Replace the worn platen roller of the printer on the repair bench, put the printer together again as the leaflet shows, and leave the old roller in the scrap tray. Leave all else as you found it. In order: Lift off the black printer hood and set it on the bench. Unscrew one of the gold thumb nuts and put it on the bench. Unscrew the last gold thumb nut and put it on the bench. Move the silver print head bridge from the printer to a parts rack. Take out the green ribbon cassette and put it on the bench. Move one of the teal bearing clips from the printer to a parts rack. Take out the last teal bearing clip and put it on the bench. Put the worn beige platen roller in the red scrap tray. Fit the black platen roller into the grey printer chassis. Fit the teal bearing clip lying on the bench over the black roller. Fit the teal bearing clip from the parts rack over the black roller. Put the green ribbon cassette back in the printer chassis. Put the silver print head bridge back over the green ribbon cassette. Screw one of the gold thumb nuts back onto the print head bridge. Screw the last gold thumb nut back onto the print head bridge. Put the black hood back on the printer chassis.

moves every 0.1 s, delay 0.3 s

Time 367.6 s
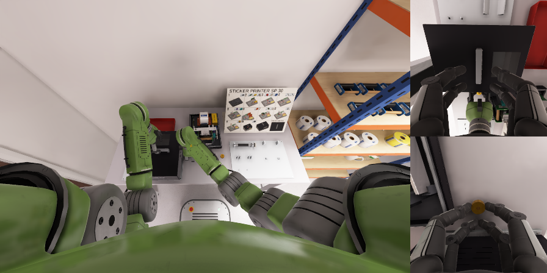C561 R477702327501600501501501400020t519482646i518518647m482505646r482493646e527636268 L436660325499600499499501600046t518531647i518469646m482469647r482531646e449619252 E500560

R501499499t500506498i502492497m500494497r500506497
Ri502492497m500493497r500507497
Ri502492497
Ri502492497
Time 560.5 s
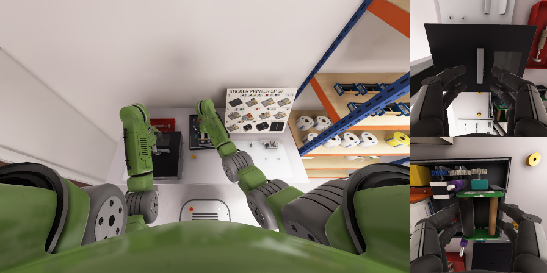C561 R499688357501600501507501400066t518459646i518541646m482541647r482459646e530626286 L436661324499600500499500600046t518531647i518469647m482469646r482531647e449621250 E500560

hold
Ri500501500
hold
hold
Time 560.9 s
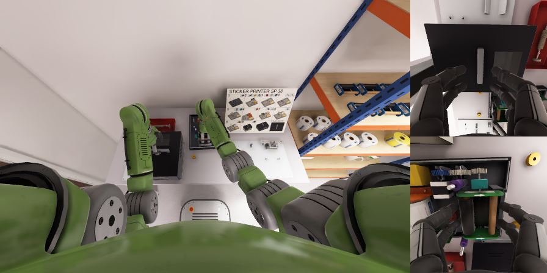C561 R499688357501600501507501400076t518454646i518546647m482546647r482454647e530626286 L436661324499600500499500600046t518531647i518469647m482469646r482531647e449621250 E500560

R501490498
R501482498500500501500
R501477498
R501478498
R501477498
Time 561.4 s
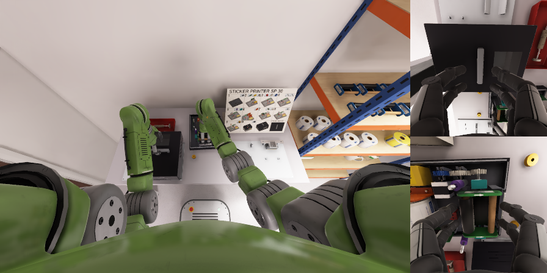C561 R499685357501600501507501400078t518453646i518547646m482547647r482453647e530626286 L436661324499600500499500600046t518531647i518469647m482469646r482531647e449621250 E500560

R501479498
R501486498
R501494499
hold
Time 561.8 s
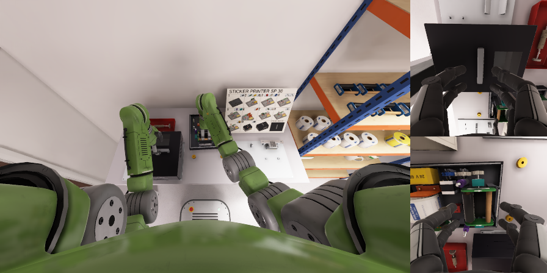C561 R499676356500600501507501400078t518453646i518547646m482547647r482453647e530624286 L436661324499600500499500600046t518531647i518469647m482469646r482531647e449621250 E500560

hold
R519496498t500501500i500499500m500499500r500501500
R537493498t500506500i500492500m500492500r500508500
R546493497t500503500i500498500m500498500r500502500
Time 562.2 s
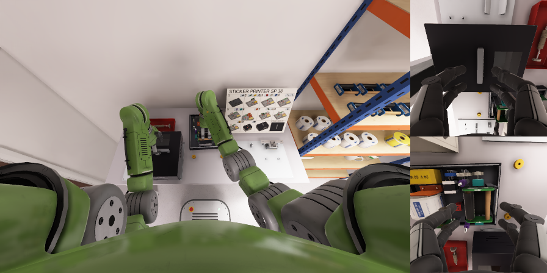C561 R499674356500600501507501400078t518453646i518547646m482547647r482453647e530623286 L436661324499600500499500600046t518531647i518469647m482469646r482531647e449621250 E500560

R546495496t500504500i500494500m500495500r500506500
R546499494t500501500i500499500m500499500r500501500
R545502494
R545503494500501499500i500501500m500501500r500499500
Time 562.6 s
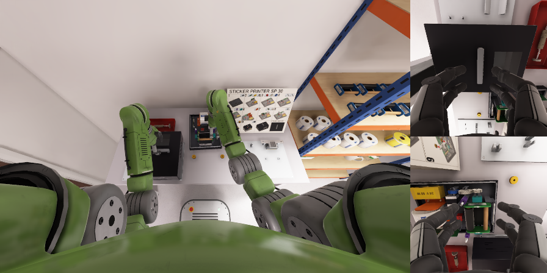C561 R513672356500600501507501400070t518457646i518543647m482543647r482457647e536624284 L436661324499600500499500600046t518531647i518469647m482469646r482531647e449621250 E500560

R545503495
R546503495
R546503495499501500500
R546502495
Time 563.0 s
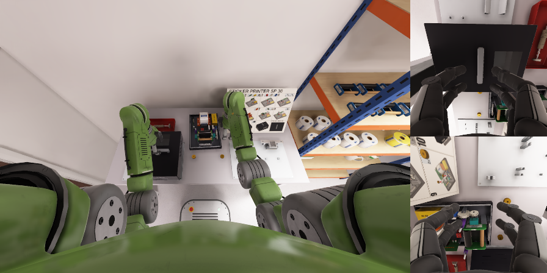C561 R531672354500600501506501400068t518458646i518542647m482542647r482458647e543626280 L436661324499600500499500600046t518531647i518469647m482469646r482531647e449621251 E500560

R546502494500501499500
R546503493500501499500
R545502493
R545502493500501499500
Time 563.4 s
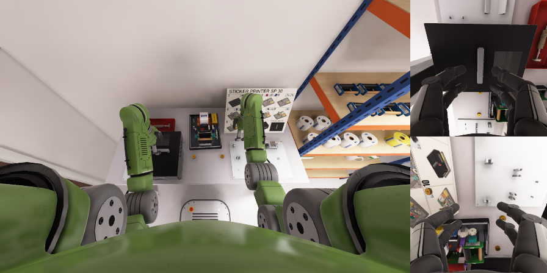C561 R550674353500600501505501400068t518458646i518542647m482542647r482458647e549626277 L436661324499600500499500600046t518531647i518469647m482469646r482531647e449621251 E500560

R545502493
R546502494500501499500
R546502494500501500500
R546503494
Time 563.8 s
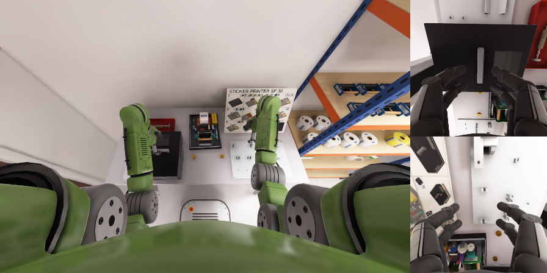C561 R569675350500600501504501400068t518458646i518542647m482542647r482458647e555626276 L436661324499600500499500600046t518531647i518469647m482469646r482531647e449621251 E500560

R546505494500501499500
R544510495
R540516496
R535523496
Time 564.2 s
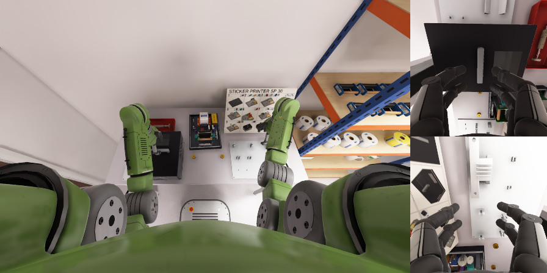C561 R588677349499600501503501400068t518458646i518542647m482542647r482458647e561625277 L436661324499600500499500600046t518531647i518469647m482469646r482531647e449621251 E500560

R529525496501501499500
R516517497
R505506499
hold
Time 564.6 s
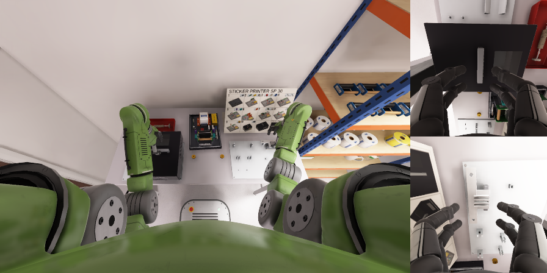C561 R604684347500600500502500400068t518458646i518542647m482542647r482458647e568625279 L436661324499600500499500600046t518531647i518469647m482469646r482531647e449621251 E500560

hold
R499498499500500500500
R499499499
R500501499
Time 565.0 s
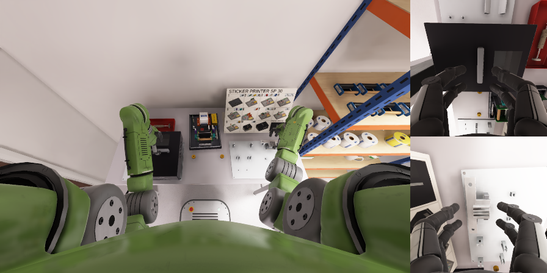C561 R607687347500600501502501400068t518458646i518542647m482542647r482458647e570626280 L436661324499600500499500600046t518531647i518469647m482469646r482531647e449621250 E500560

R499503499
R499504499
R499506499
R499507499
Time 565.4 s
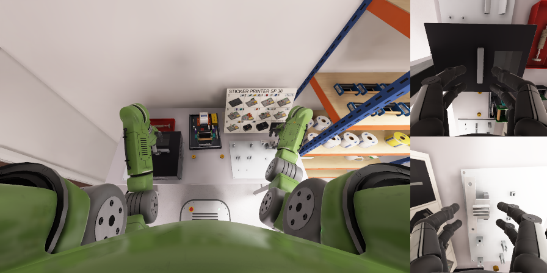C561 R607688347500600501502501400068t518458646i518542647m482542647r482458647e570626280 L436661324499600500499500600046t518531647i518469647m482469646r482531647e449621251 E500560

R499507499
R499505499
hold
hold
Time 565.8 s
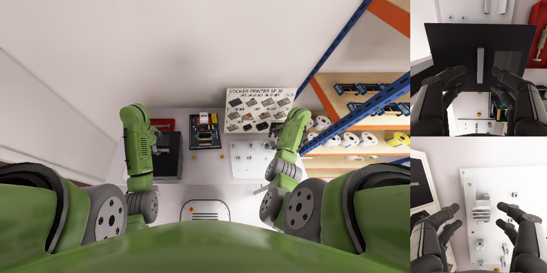C561 R607691347500600501501501400068t518458646i518542647m482542647r482458647e570627280 L436661324499600500499500600046t518531647i518469647m482469646r482531647e449621251 E500560

R499499499
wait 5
R499499499
hold
hold
hold
R499500499
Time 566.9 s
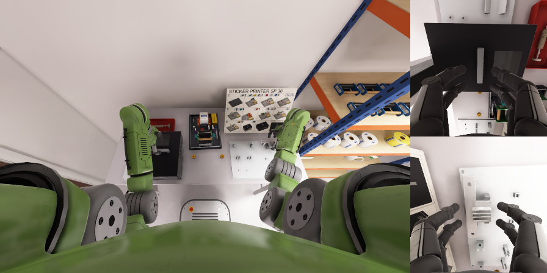C561 R606692347500600501501501400068t518458646i518542647m482542647r482458647e570627280 L436661324499600500499500600046t518531647i518469647m482469646r482531647e449621251 E500560

R499502499
R499504498
R499505498
R499505499
R500504500
R500504499
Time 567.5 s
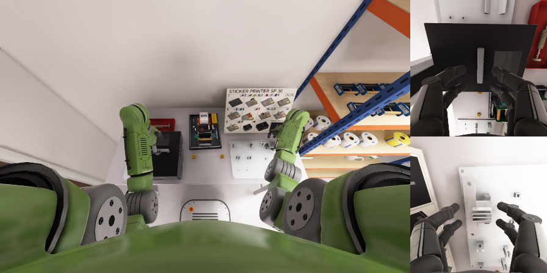C561 R606693347500600501502501400068t518458646i518542647m482542647r482458647e570627280 L436661324499600500499500600046t518531647i518469647m482469646r482531647e449621251 E500560

R499504499
R499504499
hold
hold
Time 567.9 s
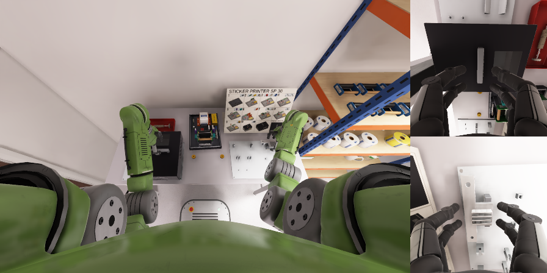C561 R606695347500600501502501400068t518458646i518542647m482542647r482458647e570628280 L436661324499600500499500600046t518531647i518469647m482469646r482531647e449621251 E500560

hold
hold
R500499499
hold
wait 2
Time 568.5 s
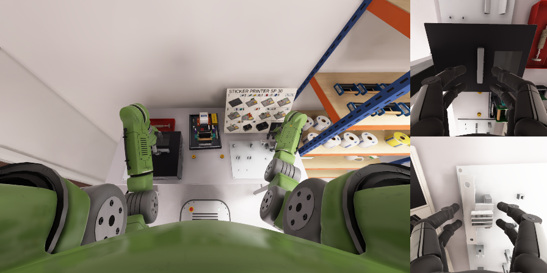C561 R606696347500600501502501400068t518458646i518542647m482542647r482458647e570628280 L436661324499600500499500600046t518531647i518469647m482469646r482531647e449621251 E500560

R500499498
hold
R500499499
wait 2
Rt500503500i500497500m500497500r500503500
Rt500505500i500495500m500495500r500505500
Rt500505500i500495500m500495500r500505500
Rt500505500i500495500m500495500r500505500
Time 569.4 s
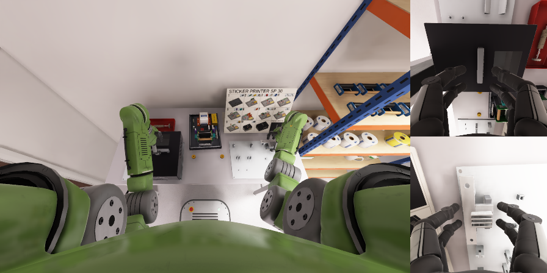C561 R607696347500600501502501400068t518458646i518542647m482542647r482458647e570628280 L436661324499600500499500600046t518531647i518469647m482469646r482531647e449621251 E500560

Rt500505500i500495500m500495500r500505500
Rt500505500i500495500m500495500r500505500
Rt500505500i500495500m500495500r500505500
Rt501500500i500499500m500495500r500501500
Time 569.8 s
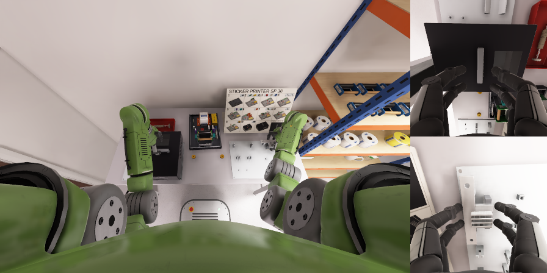C561 R607696347500600501502501400056t518464646i518536647m482537647r482464647e570628280 L436661324499600500499500600046t518531647i518469647m482469646r482531647e449621251 E500560

Rt500505499i500492499m500492499r500508499
Rt500515496i500478494m500479494r500522494
Rt500525492i500466488m500466488r500535488
Rt500526491i500464486m500464486r500537486
hold
Rt500525492
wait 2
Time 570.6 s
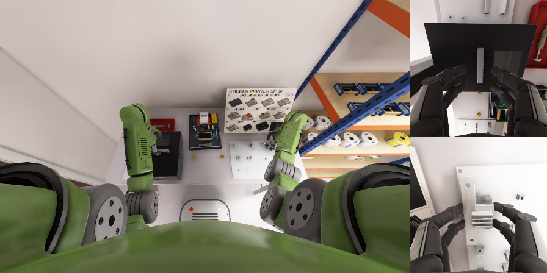C561 R607696347500600501501501400047t518469646i518532646m482532646r482468646e570628280 L436661324499600500499500600046t518531647i518469647m482469646r482531647e449621250 E500560

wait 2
R499496499
R499493499
R500491499
R500492499
R499494499
hold
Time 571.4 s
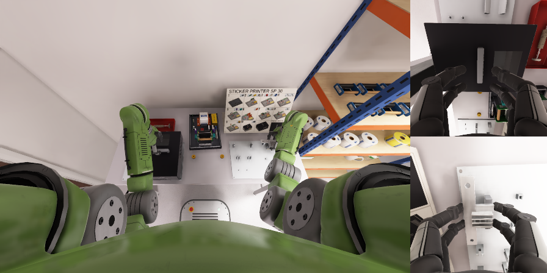C561 R606695347500600501501501400047t518469646i518532646m482532646r482468646e570628279 L436661324499600500499500600046t518531647i518469647m482469646r482531647e449621250 E500560

hold
hold
R497483499
R493468499500500499500
R484466500
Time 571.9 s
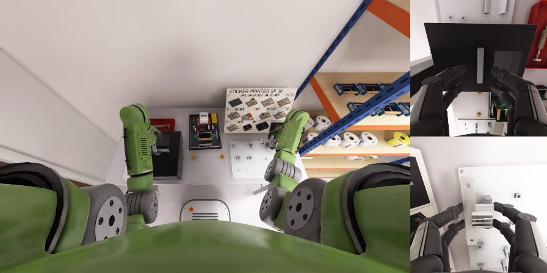C561 R606693347500600501501501400047t518469646i518532646m482532646r482468646e570628280 L436661324499600500499500600046t518531647i518469647m482469646r482531647e449621250 E500560

R474476501
R466482503
R462485505500499500500
R461487504
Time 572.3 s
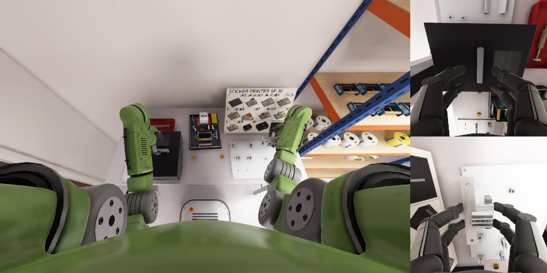C561 R604684347501600501501501400047t518469646i518532646m482532646r482468646e568626278 L436661324499600500499500600046t518531647i518469647m482469646r482531647e448621250 E500560

R462487504
R462487504499499501500
R461486504
R461488504
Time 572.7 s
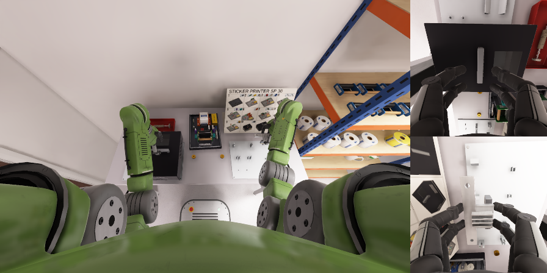C561 R589678349502600501502501400047t518469646i518532646m482532646r482468646e562626277 L436661324499600500499500600046t518531647i518469647m482469646r482531647e449621251 E500560

R462490504
R462493506500499500500
R462496506
R461497506500499501500
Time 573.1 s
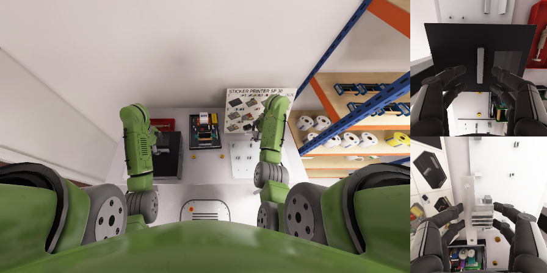C561 R574673351501600501503501400047t518469646i518532646m482532646r482468646e557625277 L436661324499600500499500600046t518531647i518469647m482469646r482531647e449621251 E500560

R461497506
R462496506
R462496505500499500500
R462497505
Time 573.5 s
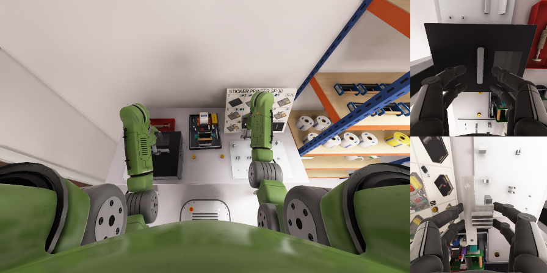C561 R558672353502600500504500400047t518469646i518532646m482532646r482468646e552625278 L436661324499600500499500600046t518531647i518469647m482469646r482531647e449621250 E500560

R462497505
R462497506501499501500
R461498506
R461499506
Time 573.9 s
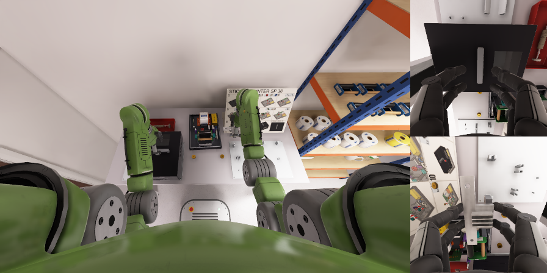C561 R542671356502600500505500400047t518469646i518532646m482532646r482468646e547624281 L436661324499600500499500600046t518531647i518469647m482469646r482531647e449621250 E500560

R461499506500499500500
R462498506
R462497505500499501500
R462499502
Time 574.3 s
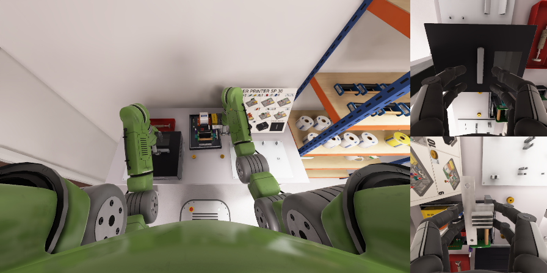C561 R526670358501600501506501400047t518469646i518532646m482532646r482468646e541623284 L436661324499600500499500600046t518531647i518469647m482469646r482531647e449621250 E500560

R463503499
R467509498
R473513499
R484510499
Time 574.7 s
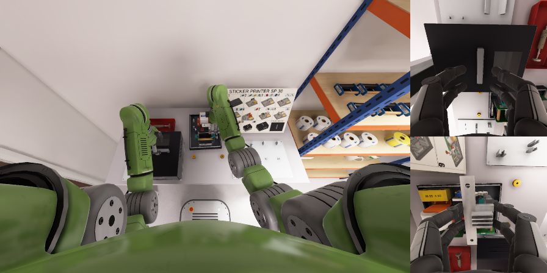C561 R510670361501600500507500400047t518469646i518532646m482532646r482468646e534621289 L436661324499600500499500600046t518531647i518469647m482469646r482531647e449621250 E500560

hold
hold
hold
hold
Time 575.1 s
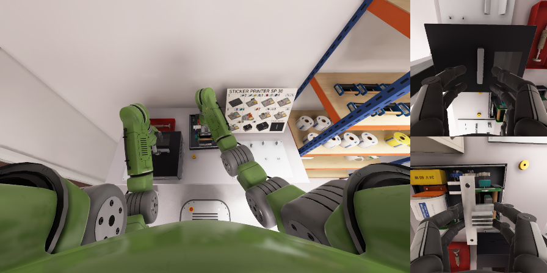C561 R499675360501600500507500400047t518469646i518532646m482532646r482468646e529621290 L436661324499600500499500600046t518531647i518469647m482469646r482531647e449621250 E500560

hold
R502498499
hold
hold
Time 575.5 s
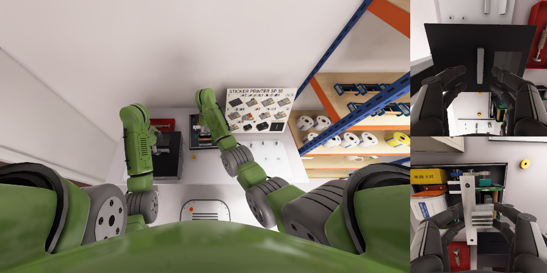C561 R499675360501600501507500400047t518469646i518532646m482532646r482468646e529621290 L436661324499600500499500600046t518531647i518469647m482469646r482531647e449621250 E500560

hold
R501500499
R501502499
R501503499
R501503499
R500502499
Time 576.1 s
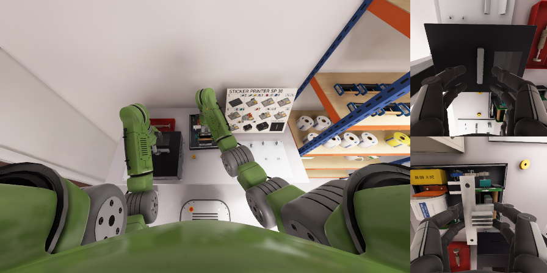C561 R499675360501600501507501400047t518469646i518532646m482532646r482468646e529621290 L436661324499600500499500600046t518531647i518469647m482469646r482531647e449621250 E500560

R500502499
R500502499
R501502499
hold
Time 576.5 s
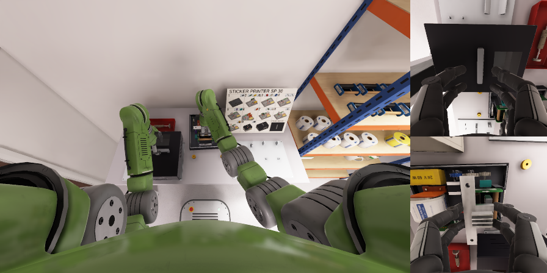C561 R499677361501600500507500400047t518469646i518532646m482532646r482468646e529622290 L436661324499600500499500600046t518531647i518469647m482469646r482531647e449621250 E500560

hold
hold
R500500499
R499501499
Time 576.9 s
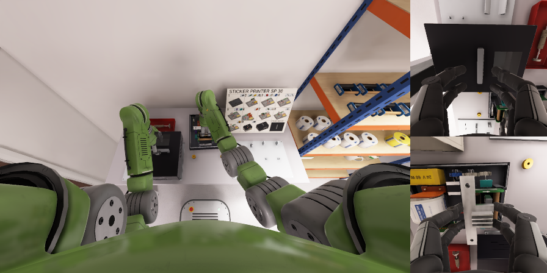C561 R499678361501600501507501400047t518469646i518532646m482532646r482468646e529622290 L436661324499600500499500600046t518531647i518469647m482469646r482531647e449621250 E500560

R499502499
R500501500
R500500500
hold
hold
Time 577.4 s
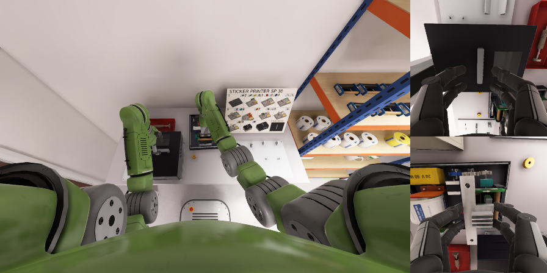C561 R498679361501600501507500400047t518469646i518532646m482532646r482468646e529622290 L436661324499600500499500600046t518531647i518469647m482469646r482531647e449621250 E500560

hold
R501499499
R501500499
R501501499
R501501499
R501501498
R501501498
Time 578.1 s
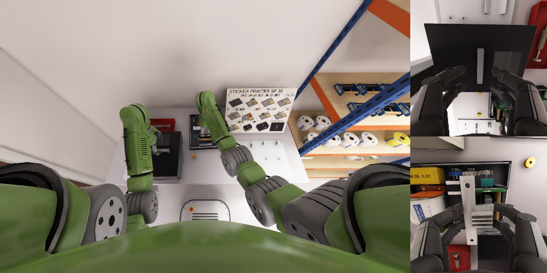C561 R498679361501600501507501400047t518469646i518532646m482532646r482468646e529622290 L436661324499600500499500600046t518531647i518469647m482469646r482531647e449621250 E500560

R501502498
R500502499
R500502499
R500502499i501464486m501464486r501536486
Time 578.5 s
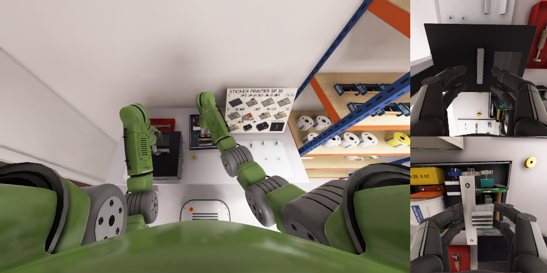C561 R498680361501600501507500400047t518469646i518532646m482532646r482468646e529623290 L436661324499600500499500600046t518531647i518469647m482469646r482531647e449621250 E500560

R501502499i501464486m501464486r501536486
R501501499i501464486m501464486r501536486
R501501499i501464486m501464486r501536486
R500501499i501464486m501464486r501536486
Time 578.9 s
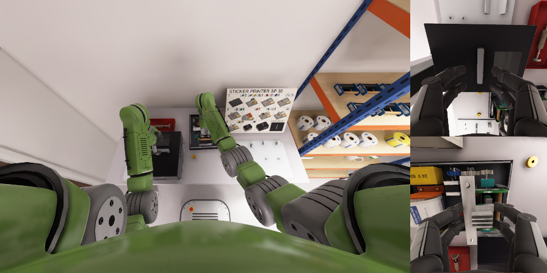C561 R498681361501600501507500400047t518469646i518532646m482532646r482468646e529623290 L436661324499600500499500600046t518531647i518469647m482469646r482531647e449621250 E500560

R500502499i501464486m501464486r501536486
R501502499i501464486m501464486r501536486
R501502499t500524493i501464487m501464487r501536487
R501501499i501464487m501464487r501536487
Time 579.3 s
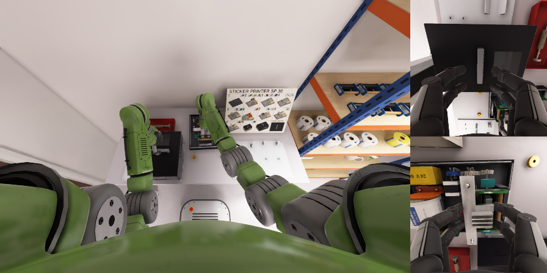C561 R498682361501600500507500400047t518469646i518532646m482532646r482468646e529623290 L436661324499600500499500600046t518531647i518469647m482469646r482531647e449621250 E500560

R501501498i501464486m501464486r501536486
R501502498i501464486m501464486r501536486
R501503498i501464486m501464486r501536486
R501499499500500500500i501464487m501464487r501536487
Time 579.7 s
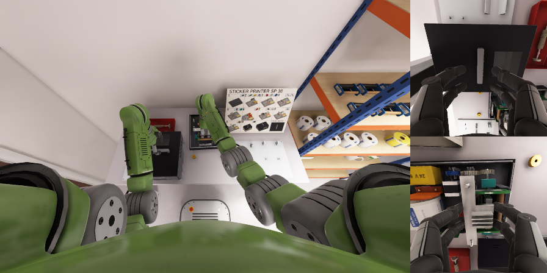C561 R498683361501600501507501400047t518469646i518532646m482532646r482468646e529623290 L436661324499600500499500600046t518531647i518469647m482469646r482531647e449621250 E500560

R501497499i501464487m501464487r501536487
Ri501464487m501464487r501536487
Ri501464486m501464486r501536486
Ri501464486m501464486r501536486
Ri501464487m501464487r501536487
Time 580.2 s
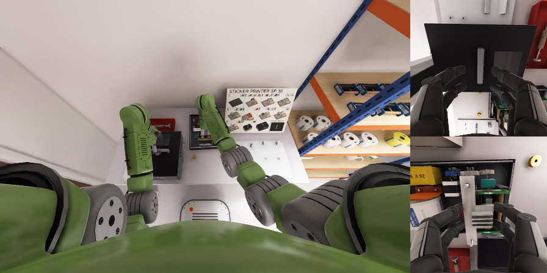C561 R498683361501600501507501400047t518469646i518532646m482532646r482468646e529623290 L436661324499600500499500600046t518531647i518469647m482469646r482531647e449621251 E500560

Rt500520494i501470490m501471490r501529490
R501498498t500508499i500488498m500488498r500512498
Rt500499500i500501500m500500501r500500501
Rt500499500m500501500r500499500
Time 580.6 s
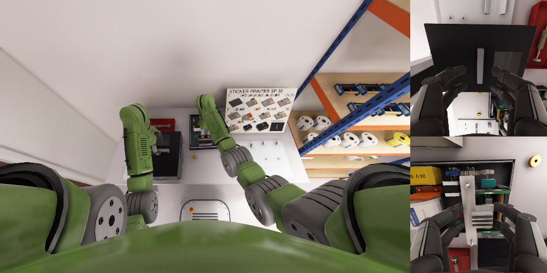C561 R498683361501600501507501400047t518468646i518532646m482532646r482468646e529623290 L436661324499600500499500600046t518531647i518469647m482469646r482531647e449621250 E500560

Rt500499500i500501500m500501500r500499500
Rt500498500i500501500m500501499r500499499
Rt500495500i500504500m500505500r500495500
Rt500493500i500507500m500507500r500493500
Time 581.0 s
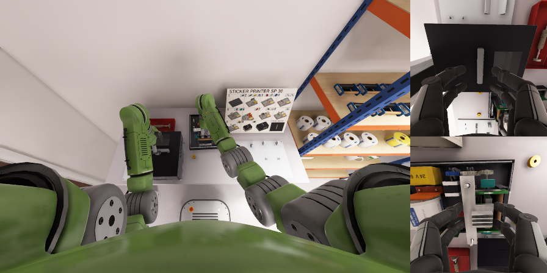C561 R498683361501600501507501400052t518466646i518534646m482534647r482466647e529623290 L436661324499600500499500600046t518531647i518469647m482469646r482531647e449621250 E500560

Rt500495500i500506500
Rm500503500r500497500
Ri500501500
hold
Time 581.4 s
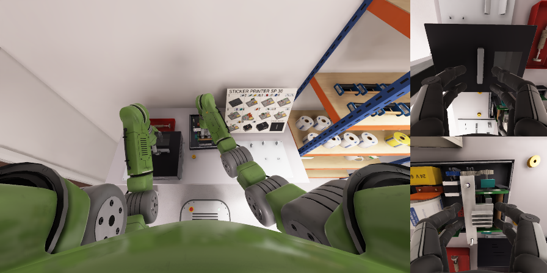C561 R498683361501600501507501400063t518460646i518539646m482539647r482461647e529623290 L436661324499600500499500600046t518531647i518469647m482469646r482531647e449621250 E500560

hold
R500492499
R500484499
R500480500
R501482499
R501488499
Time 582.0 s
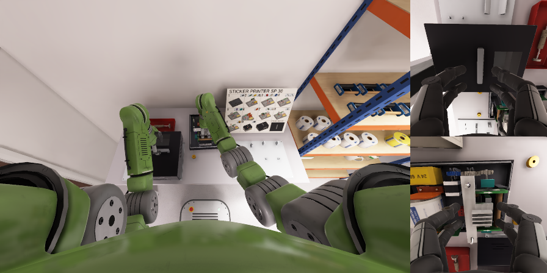C561 R498681361501600501507501400066t518459646i518541646m482541647r482459647e529623290 L436661324499600500499500600046t518531647i518469647m482469646r482531647e449621250 E500560

R501495499
hold
hold
hold
